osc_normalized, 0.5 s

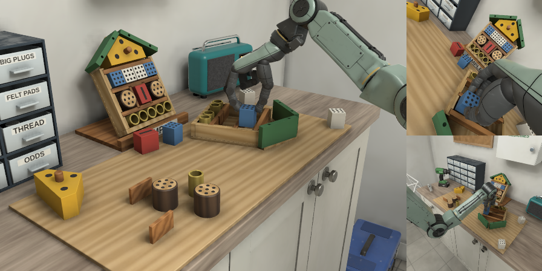R 642 -41 107, -1 5 -100, 92 39 1, 32, tips 20 29 148, 31 81 149, 8 81 149, -13 51 67. Base. Camera 61 805 469, 60 -69 -40, -76 -65 0

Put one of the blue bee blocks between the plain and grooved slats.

[-0.003, 0.006, -0.076, 0.000, 0.000, 0.000, 0.69, 0.000, 0.000, 0.000, 0.000, 0.000, 0.000, 0.000, 0.000, 0.000, 0.000, 0.000, 0.000, 0.000, 0.000, 0.000]
